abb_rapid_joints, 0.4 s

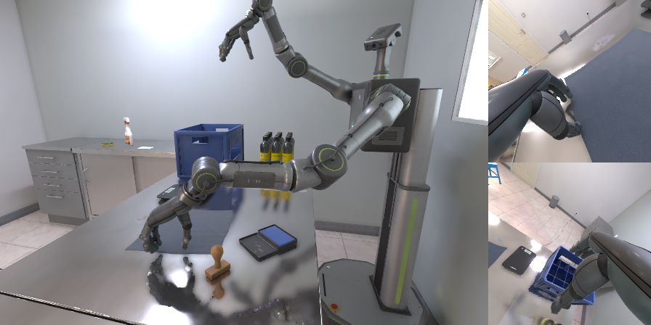R joints 117 -3 40 10 -114 35, 696 140 612, 0 0 -100, 100 0 0, 114, tips 18 -13 147, 25 124 148, 5 125 149, -15 125 145, -33 123 122. L joints 38 53 45 54 -58 -18, 738 733 29, 3 0 -100, -99 -15 -3, 60, tips 18 -17 148, 25 -95 149, 5 -95 149, -15 -95 145, -32 -98 130. Torso joints 786. Camera 386 1270 426, 23 -94 -25, -97 -24 -1
T_ROB_R: MoveAbsJ [116.9,-2.9,40.1,9.8,-114.3,34.7], vmax, fine, tool0;
T_ROB_R: g_MoveTo 114.2;
T_ROB_R: Set_thumb [17.7,-12.7,147.0];
T_ROB_R: Set_index [25.1,124.1,148.4];
T_ROB_R: Set_middle [4.7,124.6,149.1];
T_ROB_R: Set_ring [-14.9,125.1,144.7];
T_ROB_R: Set_little [-33.4,122.9,122.4];
T_ROB_L: MoveAbsJ [37.8,52.8,44.9,54.3,-58.4,-17.9], vmax, fine, tool0;
T_ROB_L: g_MoveTo 60.2;
T_ROB_L: Set_thumb [17.8,-16.8,147.9];
T_ROB_L: Set_index [24.9,-94.7,149.1];
T_ROB_L: Set_middle [4.7,-94.8,149.3];
T_ROB_L: Set_ring [-14.7,-95.0,144.7];
T_ROB_L: Set_little [-32.3,-98.1,129.7];
Set_torso [786.3];

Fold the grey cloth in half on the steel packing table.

T_ROB_R: MoveAbsJ [117.0,-3.0,39.7,9.8,-114.1,34.6], vmax, fine, tool0;
T_ROB_L: MoveAbsJ [38.0,51.9,42.5,54.5,-56.6,-19.6], vmax, fine, tool0;
T_ROB_L: Set_thumb [18.0,-16.8,148.1];
T_ROB_L: Set_index [24.9,-94.2,149.0];
T_ROB_L: Set_middle [4.7,-94.7,149.4];
T_ROB_L: Set_ring [-14.8,-94.8,144.7];
T_ROB_L: Set_little [-32.3,-98.6,129.7];
